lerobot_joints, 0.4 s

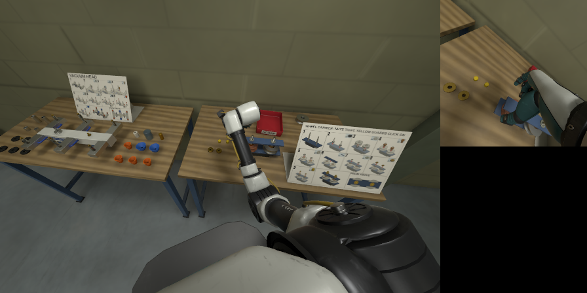R joints 23 9 101 -8 -91 25, 528 -325 161, 0 0 -100, 88 -48 0, 55, tips 15 -1 124, 15 94 125, 6 43 74, -10 40 66, -21 39 60. Torso joints 443. Base. Head -22 50. Camera 64 -32 692, 59 -24 -77, -37 -93 0
{"j1.pos": 23.5, "j2.pos": 8.6, "j3.pos": 100.5, "j4.pos": -8.3, "j5.pos": -90.5, "j6.pos": 24.9, "grip.pos": 57, "thumb_x.pos": 15.5, "thumb_y.pos": -0.8, "thumb_z.pos": 124.3, "index_x.pos": 15.0, "index_y.pos": 94.4, "index_z.pos": 125.3, "middle_x.pos": 5.9, "middle_y.pos": 43.3, "middle_z.pos": 74.4, "ring_x.pos": -10.0, "ring_y.pos": 40.4, "ring_z.pos": 65.6, "little_x.pos": -21.5, "little_y.pos": 38.9, "little_z.pos": 59.5, "t1.pos": 443.3, "forward.pos": 0.0, "left.pos": 0.0, "turn_left.pos": 0.0, "pan.pos": -22.0, "tilt.pos": 50.0}

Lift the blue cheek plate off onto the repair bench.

{"j1.pos": 17.3, "j2.pos": 24.3, "j3.pos": 106.6, "j4.pos": 6.2, "j5.pos": -91.0, "j6.pos": 31.0, "grip.pos": 57, "thumb_x.pos": 15.5, "thumb_y.pos": -0.8, "thumb_z.pos": 124.3, "index_x.pos": 15.1, "index_y.pos": 93.8, "index_z.pos": 124.8, "middle_x.pos": 5.9, "middle_y.pos": 43.3, "middle_z.pos": 74.5, "ring_x.pos": -10.0, "ring_y.pos": 40.4, "ring_z.pos": 65.7, "little_x.pos": -21.3, "little_y.pos": 39.0, "little_z.pos": 59.6, "t1.pos": 443.3, "forward.pos": 0.1, "left.pos": -0.2, "turn_left.pos": 0.0, "pan.pos": -22.0, "tilt.pos": 50.0}
